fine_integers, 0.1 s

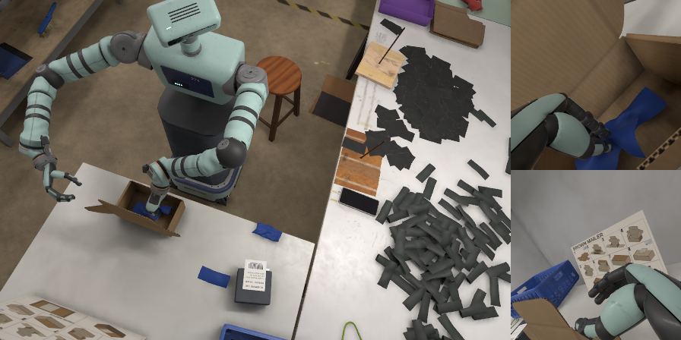R 620 -180 998, -3 97 -24, 100 3 -1, 31, tips 13 17 104, 18 61 105, 4 61 105. L 549 20 794, -1 0 -100, -100 3 1, 0, tips 13 -29 106, 20 -40 105, 4 -39 105. Base. Camera 819 379 1992, -42 -4 -91, -30 95 10
61958,-18038,99833,-13648,-14007,-10575,3070,1276,1748,10435,1767,6071,10506,354,6084,10549,54910,2000,79444,21820,-22501,-16,0,1252,-2864,10560,1964,-3986,10482,400,-3929,10544,0,0,0

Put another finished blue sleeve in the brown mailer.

61961,-18050,99814,-13652,-14013,-10571,3068,1292,1798,10454,1769,6114,10509,352,6075,10505,54913,2085,77993,21819,-22515,11,0,1403,-4431,10070,1667,-3133,10129,413,-3511,10320,-8,-6,-1
